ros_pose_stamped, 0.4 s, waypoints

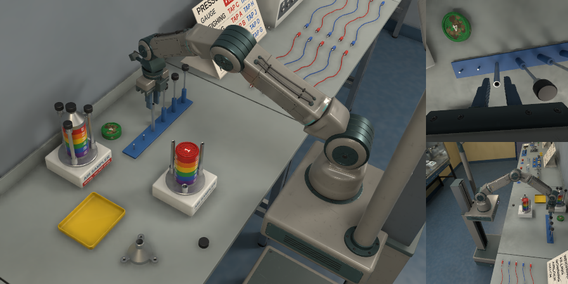R 708 -23 140, 0 0 -100, -8 -100 0, 24. Base. Camera -51 996 1249, 32 -63 -71, -85 -52 8
pose: {position: {x: 0.7076, y: -0.0232, z: 0.1404}, orientation: {x: -0.999, y: 0.038, z: -0.001, w: 0.001}}
gripper: {position: 0.0245}
base: {forward: 0.0000, left: 0.0000, turn_left: 0.000}

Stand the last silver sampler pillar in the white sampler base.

pose: {position: {x: 0.7076, y: -0.0227, z: 0.1174}, orientation: {x: -0.999, y: 0.038, z: -0.002, w: 0.001}}
gripper: {position: 0.0233}
base: {forward: 0.0000, left: 0.0001, turn_left: 0.000}
